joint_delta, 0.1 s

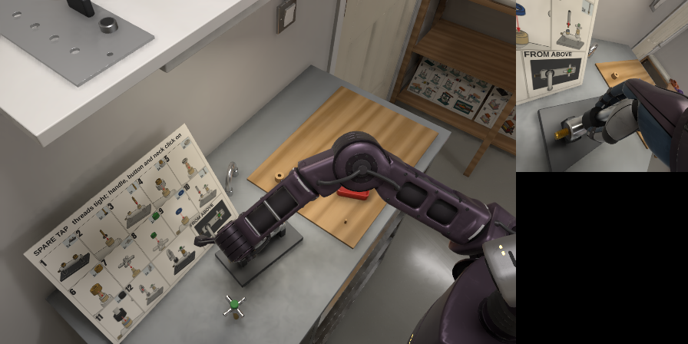R joints 117 -11 -134 79 -74 80 -40, 516 26 96, 0 0 -100, 43 -90 0, 30, tips 13 17 105, 20 61 106, 5 60 105, -8 34 56, -18 33 50. Torso joints 692. Base. Camera 193 365 965, 39 -47 -79, -78 -63 -1

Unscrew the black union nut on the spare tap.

R492553546575388483460483t502522494i499490497m500492497r500500498l501500498 B500500500
